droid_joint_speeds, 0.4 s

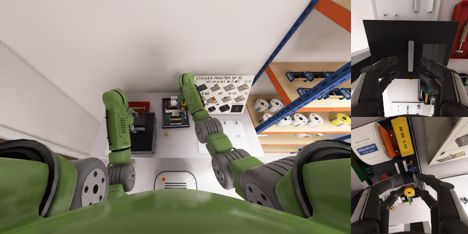R joints -15 22 34 40 139 120 -106, 595 -59 114, -1 0 -100, -18 -98 0, 32, tips 18 -24 147, 18 24 147, -18 17 148, -18 -19 149. L joints 10 -37 79 72 118 151 -72, 409 252 187, 0 0 -100, 100 0 0, 46, tips 18 31 147, 18 -31 147, -18 -31 146, -18 31 147. Torso joints 847. Base. Head 0 60. Camera 101 0 827, 50 0 -87, 0 -100 0

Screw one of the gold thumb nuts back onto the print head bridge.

[0.01, -0.03, -0.04, 0.11, -0.05, 0.06, 0.67, 0.75, 0.000, 0.000, 0.000, 0.000, 0.000, 0.000, 0.000, 0.000, 0.000, 0.000, 0.000, 0.000, 0.00, 0.00, 0.00, 0.00, 0.00, 0.00, 0.00, 0.63, 0.000, 0.000, 0.000, 0.000, 0.000, 0.000, 0.000, 0.000, 0.000, 0.000, 0.000, 0.000, 0.000, 0.000, 0.000, 0.000, 0.00, 0.00]
